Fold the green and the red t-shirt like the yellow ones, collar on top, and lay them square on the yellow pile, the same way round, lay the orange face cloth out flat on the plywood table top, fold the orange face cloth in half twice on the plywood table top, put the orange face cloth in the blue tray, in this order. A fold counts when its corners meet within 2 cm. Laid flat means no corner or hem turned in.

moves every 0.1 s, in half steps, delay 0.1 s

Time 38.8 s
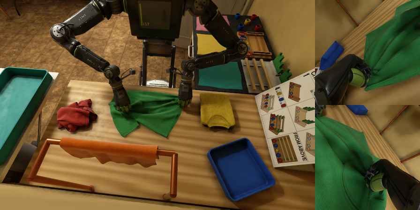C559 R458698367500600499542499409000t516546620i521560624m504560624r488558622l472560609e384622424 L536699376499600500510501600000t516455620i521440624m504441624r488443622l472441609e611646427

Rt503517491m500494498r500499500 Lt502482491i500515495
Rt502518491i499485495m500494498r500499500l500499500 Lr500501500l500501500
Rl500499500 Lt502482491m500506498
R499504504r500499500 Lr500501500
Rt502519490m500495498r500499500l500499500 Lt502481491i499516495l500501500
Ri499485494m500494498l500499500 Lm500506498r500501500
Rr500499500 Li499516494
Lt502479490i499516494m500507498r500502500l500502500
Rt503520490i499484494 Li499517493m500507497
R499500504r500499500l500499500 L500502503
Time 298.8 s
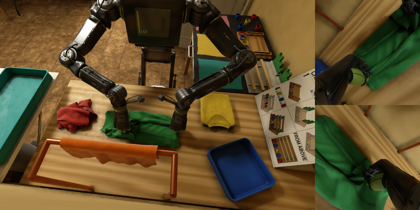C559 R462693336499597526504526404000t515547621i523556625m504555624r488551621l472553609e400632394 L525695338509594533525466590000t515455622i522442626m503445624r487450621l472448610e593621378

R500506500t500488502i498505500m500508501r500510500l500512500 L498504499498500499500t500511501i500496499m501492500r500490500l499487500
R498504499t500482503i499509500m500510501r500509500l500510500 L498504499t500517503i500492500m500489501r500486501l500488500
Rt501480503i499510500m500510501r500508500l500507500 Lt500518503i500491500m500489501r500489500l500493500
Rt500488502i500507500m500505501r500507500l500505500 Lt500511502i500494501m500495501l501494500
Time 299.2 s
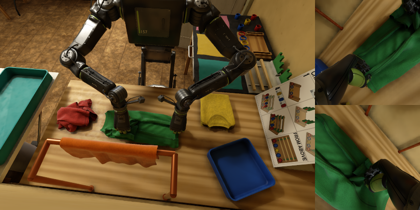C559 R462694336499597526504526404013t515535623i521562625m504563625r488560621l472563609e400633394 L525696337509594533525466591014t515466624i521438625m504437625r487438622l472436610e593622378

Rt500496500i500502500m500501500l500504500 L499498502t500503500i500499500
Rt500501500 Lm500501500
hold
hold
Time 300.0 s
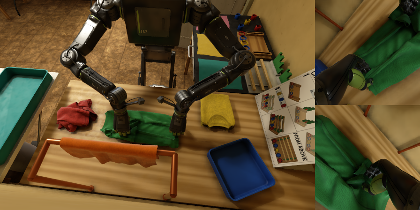C559 R462693332499597526504526403023t515528624i521566625m504566625r488567621l472568609e402632392 L524695335509594533525466591024t515473624i521434625m504434625r487434621l473431610e591620377

R500470483491498499500t500494500m500506500l500506500 L499474484492504504500r500494500
R498464489487494498500t500495500i500505500r500505500 L503464490487506505500t500505500i500495500m500495500l500495500
R498462496486492500500 L506460499485506504500
R500462497486492500500m500501500l500501500 L505460503485508504500r500499500
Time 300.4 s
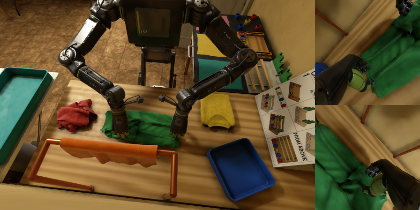C559 R462686329499598517508517402035t515522624i521572625m504572625r488573621l472574609e400630393 L524689332507597525529474592035t515478624i521428625m504428625r487428621l473426610e594618378

R501462498488490499500 L505462503485510504500
R500462500491488499500 L505464506487512505500
R502468501493488500500 L504470508489512505500
R502478501496492499500 L504478508493508503500
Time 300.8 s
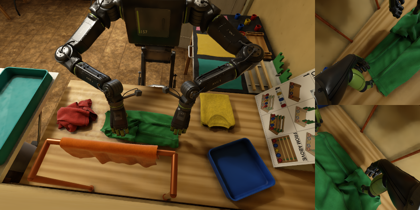C559 R462679328498600510516510402036t515522624i521572625m504572625r488573621l472575609e397628394 L526682332506599514538485591035t515478624i521428625m504428625r487427621l473425610e600616382

R500488503497496498500 L501488506
hold
R499498502500500500500
hold
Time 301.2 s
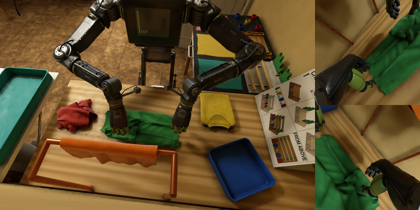C559 R462678328499600508518508402036t515522624i521572625m504572625r488573621l472575609e396627394 L526680333505599513539486591035t515478624i521428625m504428625r487427621l473425610e601615382

R502498501 L500498503500502500500
R510496497500494500500e507494493 L503496507497504500500
R518494488497486500500e514492488 L507492510496508502500
R533490482496478499500e519492484 L512492514493514503500
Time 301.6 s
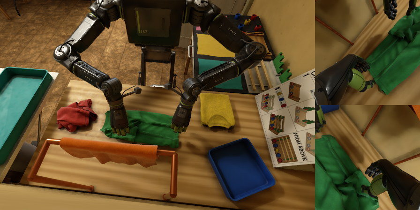C559 R464677327499600508523508403036t515522624i521572625m504572625r488573621l472575609e398626393 L526680333505599512542487590035t515478624i521428625m504428625r487427621l473425610e602615384

R542490479494474498500 L514492518492518504500
R549490476494470498500 L513492519492520504500
R550492474494470498500 L512492518492522504500
R552494478495470497500 L510494517494524505500
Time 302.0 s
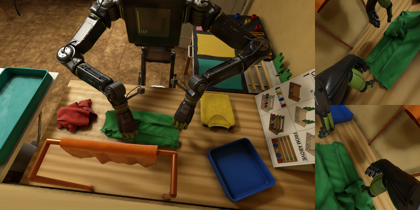C559 R475676321498600504543504410036t515522624i521572625m504572625r488573621l472575609e404625388 L529678337504600505556494583035t515478624i521428625m504428625r487427621l473425610e608614389

R554494482495470497500 L509496519494524505500
R560496484495470497500 L507496517495524504500
R563498484497470498500 L506496516497524505500
R564498487498470499500 L505496513498524503500
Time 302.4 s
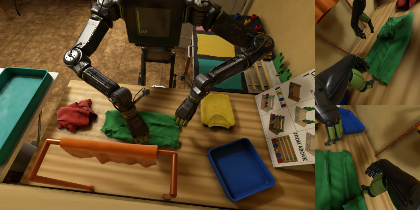C559 R488676316500600501563501422036t515522624i521572625m504572625r488573621l472575609e414626383 L531678340500600501570499571035t515478624i521428625m504428625r487427621l473425610e613613394

R566498491498468499500 L504498515499526502500
R569504493498470499500 L498504516500526500500e503492502
R573512494498470499500 L497512515500526500500e498494496
R575524495498472499500 L493520513500528500500
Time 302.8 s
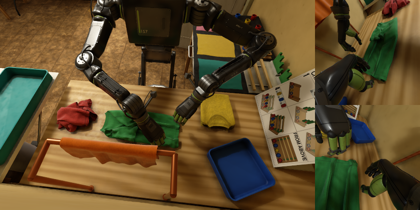C559 R504677314500600501579501439036t515522624i521572625m504572625r488573621l472575609e429626379 L532679343500600500583500556035t515478624i521428625m504428625r487427621l473425610e614612395

R573532494498474499500e592504492 L493526513500526500500
R571534494498476499500e598496497 L493530513500524500500
R567536496497478500500e609498502 L492532511500524500500
R552532500497482500500 L493526510500520500500
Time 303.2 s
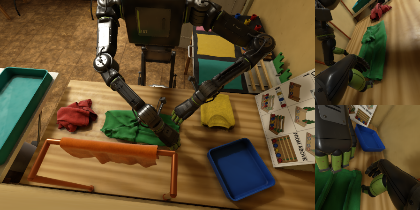C559 R520685312500600501589501455036t515522624i521572625m504572625r488573621l472575609e450626378 L531686345500600500592500539035t515478624i521428625m504428625r487427621l473425610e612614393

R534522500498488499500 L494516508500514500500
R513510502500494500500 L494506505
hold
hold
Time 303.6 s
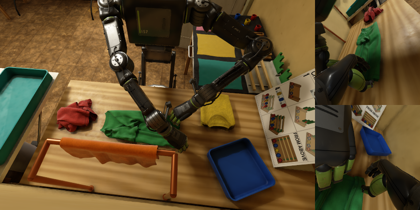C559 R525689311500600501592501460036t515522624i521572625m504572625r488573621l472575609e461626380 L530689345500600500594500533035t515478624i521428625m504428625r487427621l473425610e611615392

L499498502
R498498503
hold
R499500504 L499502502
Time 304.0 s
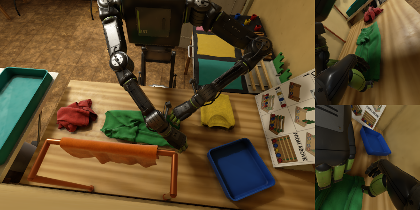C559 R525689311500600501592501460036t515522624i521572625m504572625r488573621l472575609e462626380 L530689345500600500594500533035t515478624i521428625m504428625r487427621l473425610e611615392

R498506506497500500500 L498508503499500502500
R500516507495500504500 L498516506498502503500
R497524508495500507500 L498526506497500505500
R499524509495500507500 L499528504497500505500
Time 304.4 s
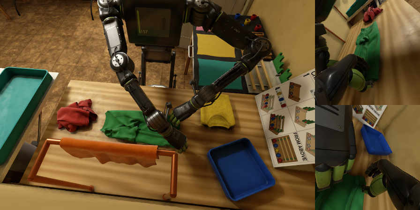C559 R525693312497600498592502460036t515522624i521572625m504572625r488573621l472575609e462628381 L530693346497600499594503533035t515478624i521428625m504428625r487427621l473425610e611618393

R500518507 L499520504498500503500
R499510504498500503500 L498510503
R498502503499500502500 L498502503499500502500
hold
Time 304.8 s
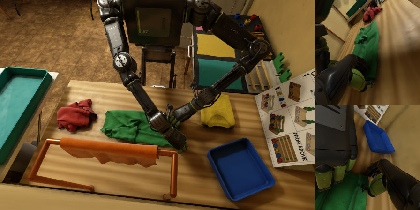C559 R525696312494600496592504460036t515522624i521572625m504572625r488573621l472575609e465629382 L530696346495600498594505533035t515478624i521428625m504428625r487427621l473425610e611619394

hold
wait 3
R497496508 L498498503
R496496509
hold
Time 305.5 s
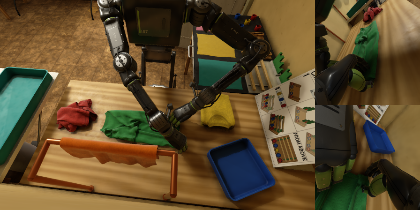C559 R525696312495600496592504460036t515522624i521572625m504572625r488573621l472575609e463629382 L530696346495600498594505533035t515478624i521428625m504428625r487427621l473425610e611619394

hold
hold
L498498503
R498500503 L498502503
R498502503 L496504502
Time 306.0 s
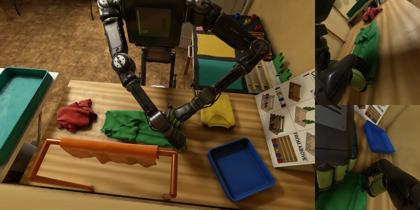C559 R525696312495600496592504460036t515522624i521572625m504572625r488573621l472575609e463629382 L530696346495600498594505533035t515478624i521428625m504428625r487427621l473425610e611620394

R497504505 L497504500
R495504504 L499504502
R495502504 L499504502
R498502503 L499504502
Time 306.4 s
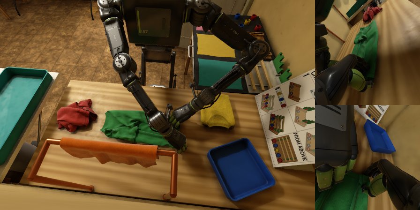C559 R525697312495600496592504460036t515522624i521572625m504572625r488573621l472575609e464630382 L530698346495600498594505533035t515478624i521428625m504428625r487427621l473425610e611620394

R498504503 L498504503
R499504504r500496500l500496500 L498504503t500499500r500505500l500505500
R497504505t501507499i500497500m500498500r500494500l500495500 Lt501493499i500503500m500501500r500506500l500506500
Rt502515497i500493499m500497499 L499504502t501487498i500506499m500503500
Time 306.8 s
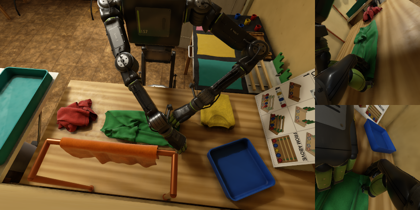C559 R525698312495600496592504460036t514521624i521572625m504572625r488571621l472573609e467629383 L530698346495600497594506533035t515479624i521429625m504428625r487429622l472428610e611621393

Rt502520495i500490498m500495499 Lt501484496i500508498m500504499r500503500
Rt502516496m500495499r500498500l500498500 L500506503t501489497m500504499r500503500l500502500
R498504503t501507499r500498500l500497500 Lt500497500i500504500m500503500r500503500l500503500
Rt500499501i500500501m500498500r500497500l500496500 Lt500504502i500501501m500501501
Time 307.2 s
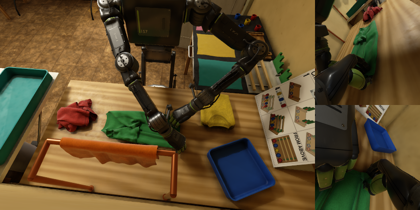C559 R525699312495600496592504460012t516538620i521563624m504567624r488566621l472569609e467629383 L529699346494600497594506533014t516463621i521435624m504433624r487434621l472432610e610621393

Rt500496502i500502501r500497500 Lt499506502i500500501r500502500l500502500
Rt500495502m500500501r500497500l501497500 Lr500502500l500502500
Rt500495502i500502501 Lt500503501r500501500l500501500
Rt500496502i500501501 L499508504t500504502i500498501m500499501
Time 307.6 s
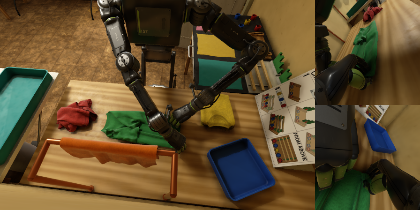C559 R525698312495600496592503460014t515536622i521564624m504566625r488563621l473565609e467629383 L529698346494600497594506533020t515469623i521435625m504433625r487437621l472435610e611621393

R495504504t500502500i500498500m500497499r500499500l500499500 L499506504t500497500i500501500m500501500r500501500l500501500
Rt501505499i500496499m500496499r500498500l500498500 Lt501490497i500505499m500502499
Rt501504499 Lt501486496i500507498m500504499r500502500l500502500
Rt501505499i500496499 Lt501488496
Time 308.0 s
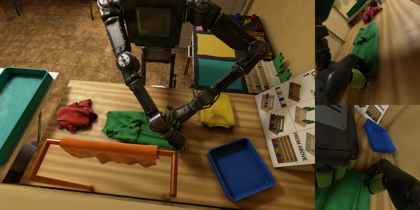C559 R525698312495600496592503460009t516538622i521561624m504563624r488561621l473563609e468629383 L529698346494600497594506533010t516462622i521437624m504435624r487438621l472436610e610621393

Rt501510497i500494499m500497500r500499500l500499500 Lt501486494i499509497m500504499
Rt501514495i500493498m500496499 Lt502486494i499510497m500505499r500501500l500501500
Rt502519492i500489496m500494498r500499500l500499500 L502506504t502485494i499511497m500505499r500501500
Rt502519492i499488496m500493498r500498500l500498500 L502506504t502485494i500511497m500505499l500501500
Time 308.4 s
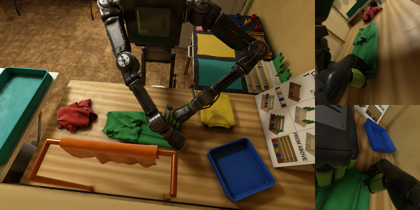C559 R525699312495600496592503460003t516542621i521559624m504561624r488560621l473562609e468629383 L529698346494600497594506533001t516455620i521440624m504439624r487440621l472438610e610621393

Rt502519492 Lt502484493i500513496m500505499r500502500l500502500
Rt502519491i499487496r500498500l500498500 Lt502483492m500506499r500503500l500503500
Rt503520491m501493498r500498500l500498500 Li499514495m500506498
Rt503521490i500486495r500498500l500498500 Lr500502500
Rr500498500l500498500 Lt502482491i499515495m500506498l500501500
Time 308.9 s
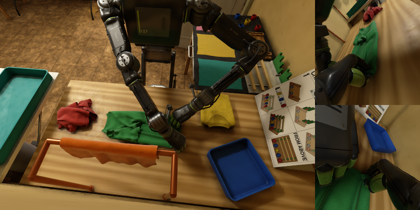C559 R525698312495600496592503460002t516542621i521559625m504559625r488557621l472558609e468629383 L529698346494600497594506533000t516455621i521440624m504440624r487442622l472441610e610621393

Rt503522490i499485495m500493497r500498500l500498500 Lr500501500
Rm500492497
Lt502481491m501506498r500502500l501501500
Rt503523489i500484494r500499500l500499500 Li499515495
Rm500492497r500498500
Rl500499500 Li498516494m500507497l500501500
R497504505l500499500 L501506506t502480490r500501500
R494496505501500498500 L498498506502500497500
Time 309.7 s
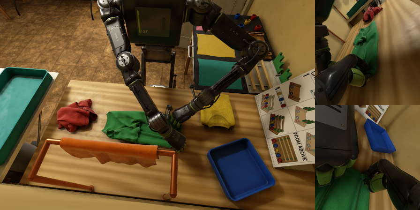C559 R525698312495600496592503460002t516542622i521559625m503558625r488554622l472556609e468629383 L529698346494600497594506533000t516456621i520440625m504441624r487444622l473442610e610621393

R493486507t503524489m501491497 L497488505
R489470505502500497500 L492472504502500494500
R487456505502500497500i498483493m501491496r500499500l500499500 L489456505502500494500i500517494r500501500
R487450505503500495500t502524488i498482493e463480486 L489452505503500495500l500501500
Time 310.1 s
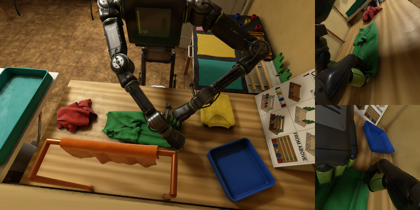C559 R523693312497600498592502460001t516542622i521559625m504558626r488553621l472555609e458629381 L528693346498600499594503533000t516455621i520440625m504442624r487445622l473443610e611618393

R487454505503500495500r500499500e470476486 L489454505503498495500
R489462502502500497500 L490464503503498495500t503479490
R492472504502500497500 L493474503
R495484504 L496486502m500507498r500501500
